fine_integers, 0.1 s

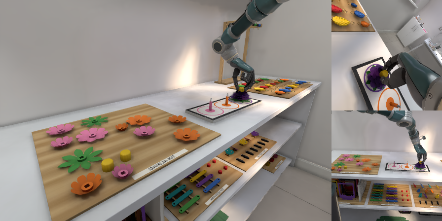R 265 -700 78, -1 1 -100, -96 -29 0, 19, tips 16 29 124, 24 63 125, 6 63 125, -10 43 56, -22 42 51. Base. Camera 100 158 261, 54 -77 -35, -82 -57 -2
26474,-70002,7765,-25260,18664,114,1883,1558,2902,12417,2398,6264,12513,571,6306,12530,-1025,4300,5637,-2225,4208,5123,0,0,0

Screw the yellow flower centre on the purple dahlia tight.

26485,-70037,7715,-24261,19944,138,429,1702,3648,12237,2318,5865,12407,561,5861,12364,-1038,4304,5611,-2190,4163,5137,1,3,3
